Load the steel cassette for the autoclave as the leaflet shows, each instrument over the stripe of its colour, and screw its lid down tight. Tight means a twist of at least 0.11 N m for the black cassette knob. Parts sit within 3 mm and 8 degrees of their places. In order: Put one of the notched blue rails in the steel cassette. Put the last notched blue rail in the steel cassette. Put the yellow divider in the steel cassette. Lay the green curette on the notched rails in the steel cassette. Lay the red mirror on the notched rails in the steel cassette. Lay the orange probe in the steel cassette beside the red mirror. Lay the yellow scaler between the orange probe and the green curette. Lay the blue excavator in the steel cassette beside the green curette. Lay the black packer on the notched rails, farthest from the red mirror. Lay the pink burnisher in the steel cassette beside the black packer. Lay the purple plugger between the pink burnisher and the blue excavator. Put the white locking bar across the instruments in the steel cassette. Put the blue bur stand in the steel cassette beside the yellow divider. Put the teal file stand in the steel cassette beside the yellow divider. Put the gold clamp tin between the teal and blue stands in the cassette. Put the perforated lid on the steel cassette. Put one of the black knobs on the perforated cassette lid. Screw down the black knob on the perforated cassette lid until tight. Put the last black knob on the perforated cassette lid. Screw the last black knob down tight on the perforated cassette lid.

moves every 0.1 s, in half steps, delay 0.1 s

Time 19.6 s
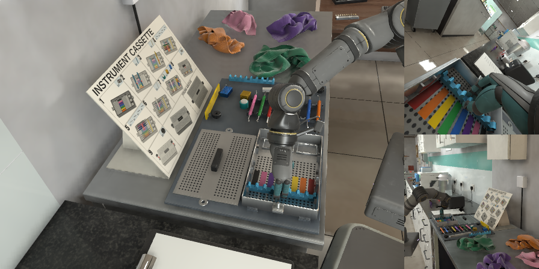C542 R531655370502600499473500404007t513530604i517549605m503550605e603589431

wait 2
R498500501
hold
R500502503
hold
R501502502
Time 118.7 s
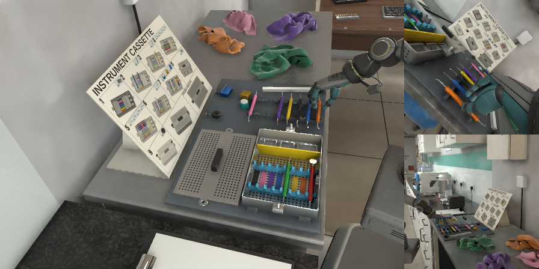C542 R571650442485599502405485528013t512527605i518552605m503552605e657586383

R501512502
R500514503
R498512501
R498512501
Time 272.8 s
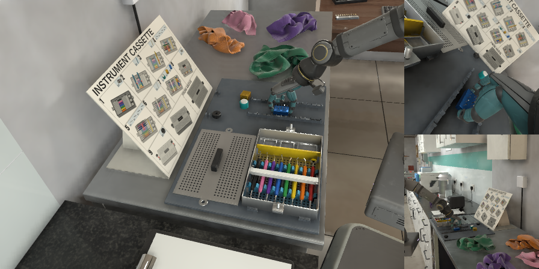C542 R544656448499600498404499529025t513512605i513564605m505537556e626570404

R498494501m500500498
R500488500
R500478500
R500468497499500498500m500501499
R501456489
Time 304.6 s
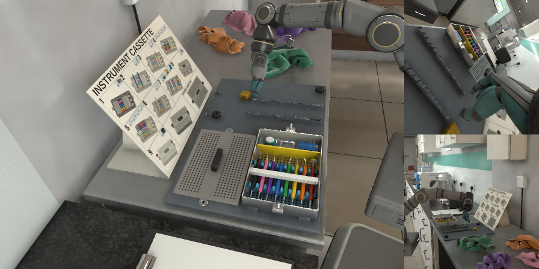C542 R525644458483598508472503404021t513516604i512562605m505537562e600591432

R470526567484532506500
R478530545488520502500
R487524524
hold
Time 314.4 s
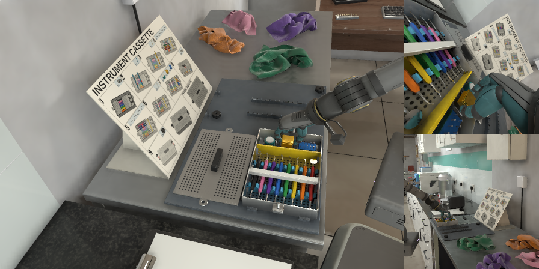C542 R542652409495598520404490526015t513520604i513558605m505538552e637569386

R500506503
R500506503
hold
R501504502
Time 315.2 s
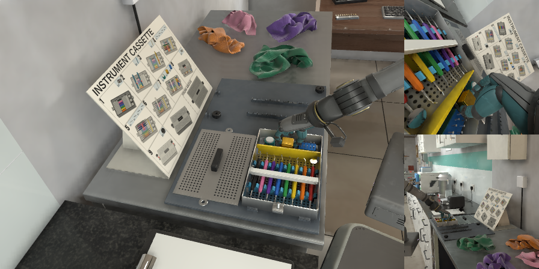C542 R542653409495598520404490526015t513521604i513558605m505538552e636569386

hold
R500498503
hold
hold
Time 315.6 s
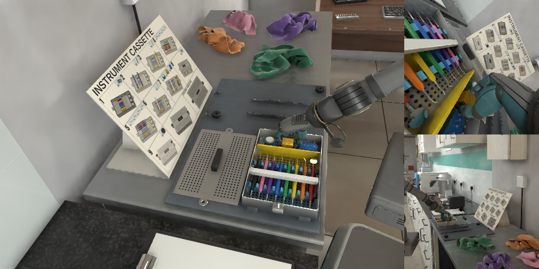C542 R542654409495598520404490526015t513521604i513559605m505538552e636569386

hold
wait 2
R501500502
R500500500t500507498i501494499
Rt500502500i500498500
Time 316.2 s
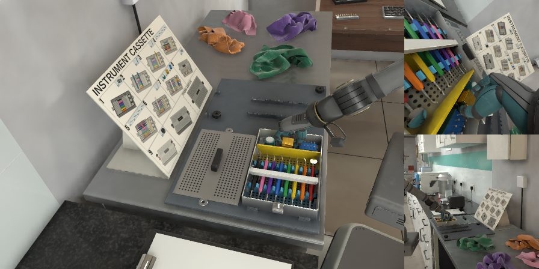C542 R542653409495598520404490526015t513521604i513559605m505538552e636569386

Rt500499500i500501500
Rt500498500i500501500
Rt500498500i500502500
hold
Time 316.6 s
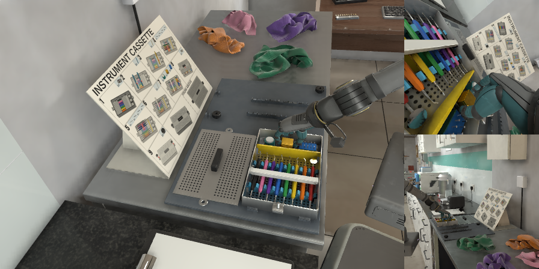C542 R542653408495598520404490526017t513520605i512561605m505538552e636569386

hold
Rt500498500
R501498502
R503496500t500497500
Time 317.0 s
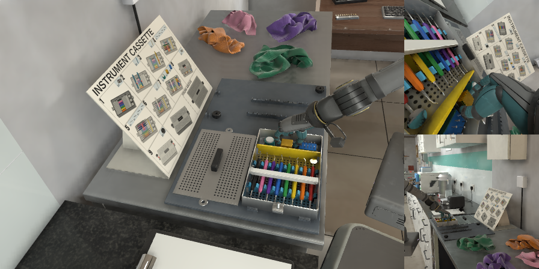C542 R542653408495598520404490526018t513520604i512562605m505538552e636569386

R503494500t501497500
R503490500t501496500
R503484500
R501476502t500498500
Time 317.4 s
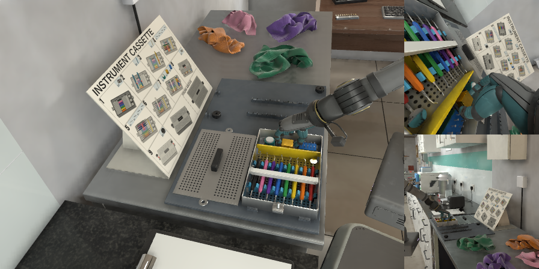C542 R542652408495598520404490526020t513518604i512562605m505538552e637569386

R501470504i500499500
R500466506
R498466504m500499504
R500476503m500498506
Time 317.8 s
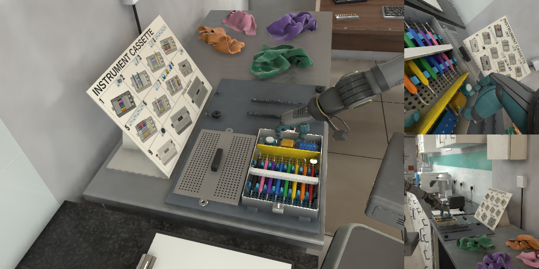C542 R542647408495598520404490526020t513517604i512561605m505538553e639569386

Rt499500500m500499507
Rm500500505
R498498501m500500504
Rm500500502
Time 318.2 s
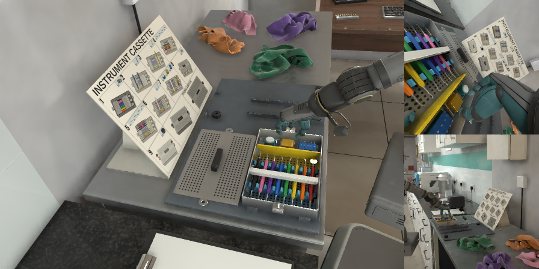C542 R542645409495598520404490526019t513517604i512561605m505537560e641569386

Rm500500502
Ri500502500
Rt500494501i501509501m499501508
Rt500484502i500518501m498511529
Rt500477500i503523500m498537541
Rt500479497i504517498m499549533
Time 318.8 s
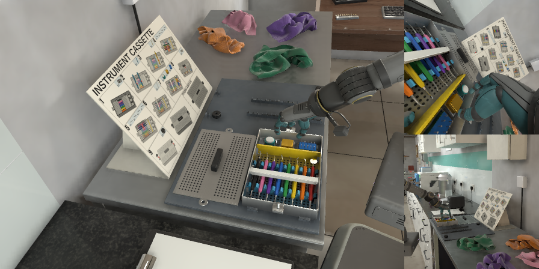C542 R542645409495598520404490526030t512511606i513570607m505537572e641569386

Ri505511498m500538515
Rm501521502
Rm500511500
hold
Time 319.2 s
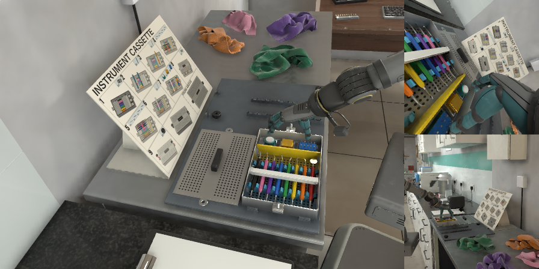C542 R542645408495598520404490526081t512491603i518589604m504583605e641569386

hold
Rm500501500
hold
Rt500503501i500499500m500499499
R487494500496500498500t500513502i500494501m500493500
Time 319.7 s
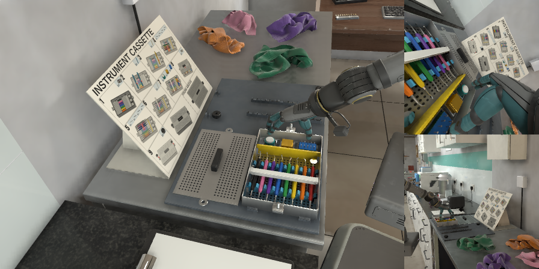C542 R542645408495598520404490526081t512490603i518589604m503590606e641569386

R469486497489500496500t500518502i500489501m500488500
R445484494486502496500i500486501m500487500
R430488491488502495500t500511500i500488500m500488500
R417494489489502496500t500510500i500489500m500488500
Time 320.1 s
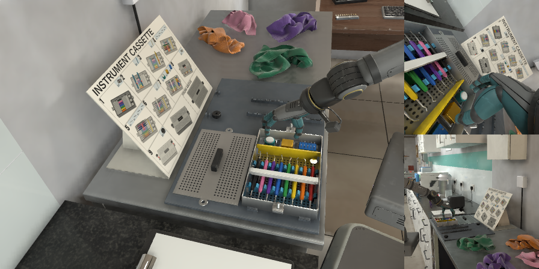C542 R536643407497599514404493527058t512506605i518576606m503577605e637569390

R412496486490500498500t500512500i500489500m500488500
R409500486490500498500t500512500i500488500m500488500
R410502484490500498500t500506500m500491500
R410502484490500498500t501504499i500497499m500498499
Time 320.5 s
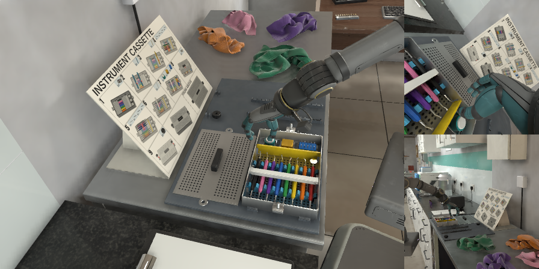C542 R522643405500600509404497528031t512519605i518562606m504563605e623570402

R412500486492500499500i500497500m500498500
R413500487492500499500
R413502487490502498500t500504499i500496499m500497500
R419510488490502498500t500501501i500498500
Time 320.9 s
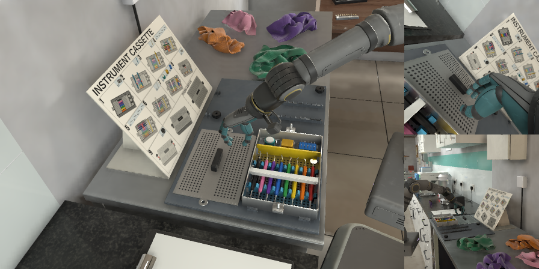C542 R506643402501600503404500528025t513522604i518558606m504560605e608576410

R423520487489502496500t500500501i500498500m500499500
R444528490490500498500t500498500i500501500
R468536496493500498500t500499500i499500500m500498500
R487530500i499500500
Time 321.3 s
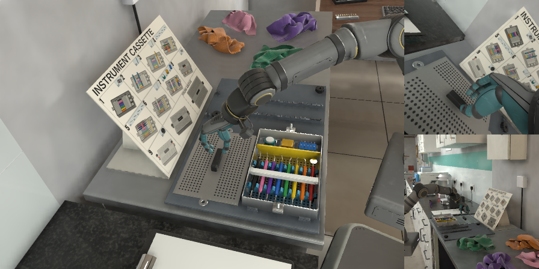C542 R494647399504600497404505529023t513522604i518557605m504559605e595586412

Ri500499500
hold
Ri501500500
hold
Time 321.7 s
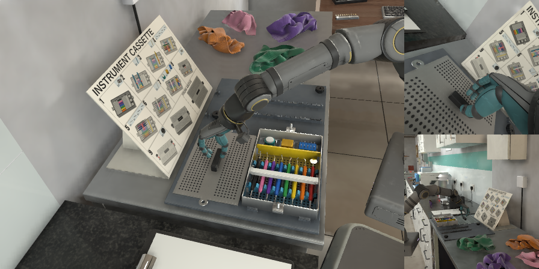C542 R493650399504600497404505529022t513521605i518556605m504557605e592588413

hold
hold
hold
R503498500
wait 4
R501500502
R500504503
R501508504
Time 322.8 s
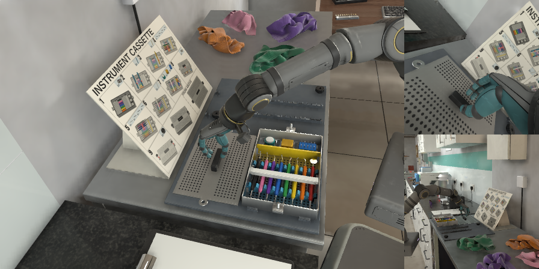C542 R494650399504600497404505529022t513521605i518557605m504557605e593588413

R501510504
R503510503
R503508503
R501508502
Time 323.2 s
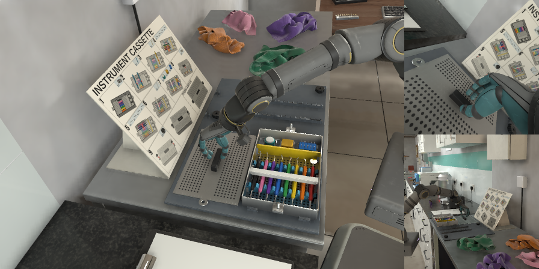C542 R494651400504600497404505529022t513521605i518557605m504557605e592588413

R500508503
R501510502
R501510502
R501512502
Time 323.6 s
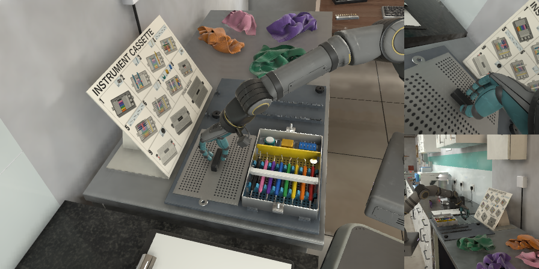C542 R494653400504600497404505529022t513521605i518557605m504557605e592588413

R501512502
hold
hold
hold
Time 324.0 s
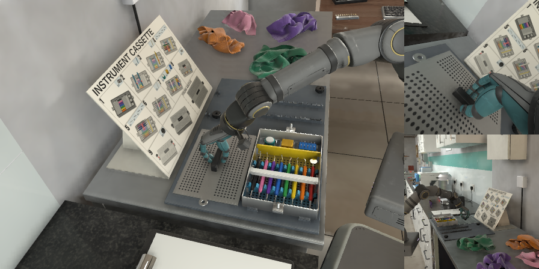C542 R494655400504600497404505529022t513521605i518557605m504557605e592589413

R500500503t500501500
Rt500505500i500496500m500496500
hold
Rt500505500i500496500m500496500
Rt500501500i500495500m500496500
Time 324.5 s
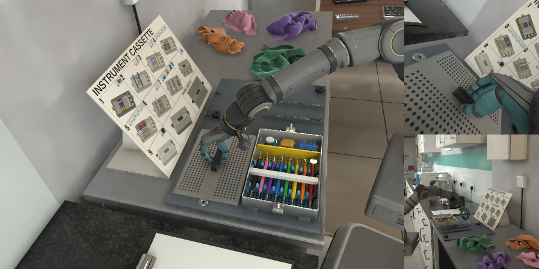C542 R494655400504600497404505529017t513525605i518554605m504554605e592589413

R501498502t500499500m500496500
Rm500498500
Rt501510497i499496498m500499499
Rt502521493i499489495m500495497
Rt503530487i499483492m500491495
Ri499482492
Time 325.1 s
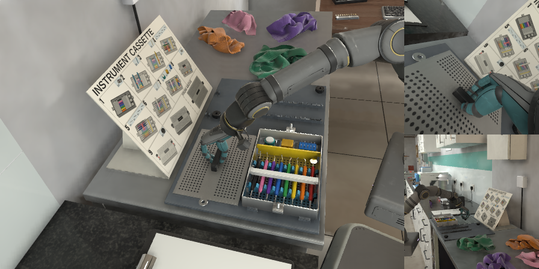C542 R494655400504600497404505529012t513527604i518551605m504551605e592589413

hold
Rm501491496
hold
R501494502
R501492502
R500486500
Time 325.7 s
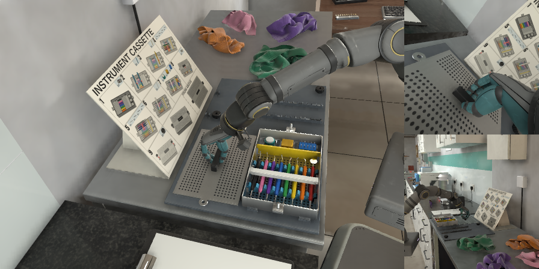C542 R494655400504600497404505529010t513528604i520550605m504551605e592589413

R500480500
R501472502
R501462502
R503450503
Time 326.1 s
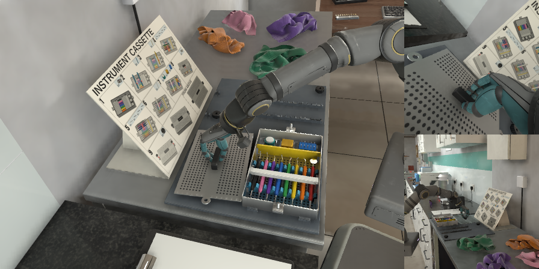C542 R494653400504600497404505529010t513528604i520550605m504551605e592588413

R504442502
R514442498
R528450492
R542460488
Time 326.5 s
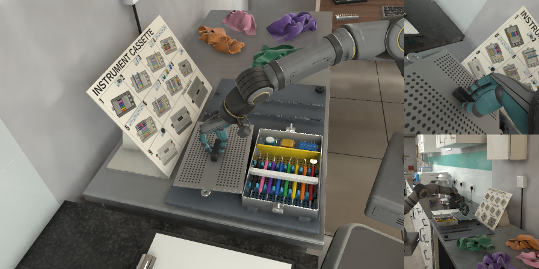C542 R494645400504600497404505529010t513528604i520550605m504551605e594586412

R552474487
R556484486t505527487e548466498
R560492484
R561496485
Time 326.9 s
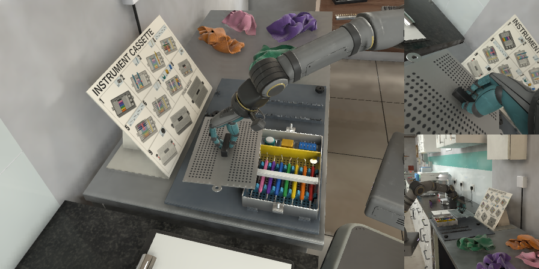C542 R502640397504600497404504529010t512528604i520550605m504551605e601580411

R561498485
R561498485
R561498485
R562498484
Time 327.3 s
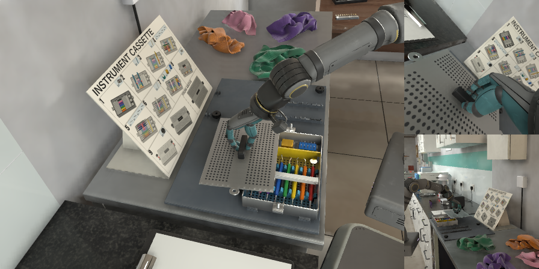C542 R512640394503600497404504529010t513528604i520550605m504551605e610575409

R562498484
R562496484
R558498485
R546498487
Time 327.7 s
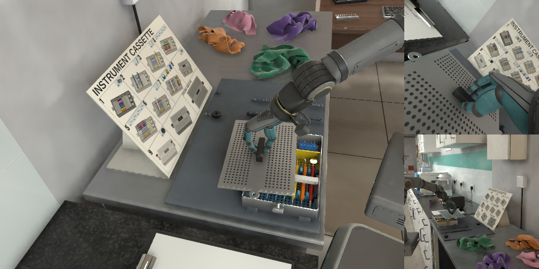C542 R523640391504600497404504529010t513528604i520550605m504551605e620571403

R535500491
hold
hold
hold
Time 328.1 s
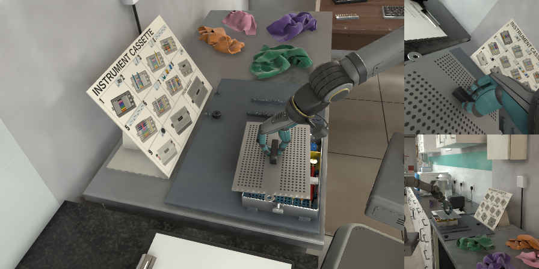C542 R529640389504600497404504529010t513528604i520550605m504551605e627569397

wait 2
R501496502
R506496500501504502500
R509494498503508503500t506527487i496482491m500490495
R512496495505510503500
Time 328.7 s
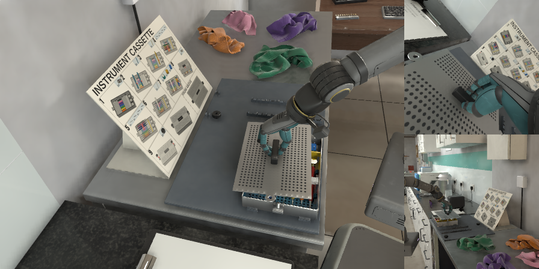C542 R530640389504600497405505529010t513528604i520550605m504551605e627569397

R513496494505508503500
R515498495504506502500
R513498497
R514498498t505529487i491483492
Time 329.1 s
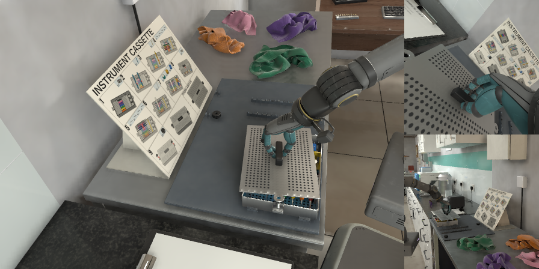C542 R532640388502600499406502534010t515526604i525547604m505551605e630569395

R514498498
R514498498
R514498498
R514500498i496483492m500490496
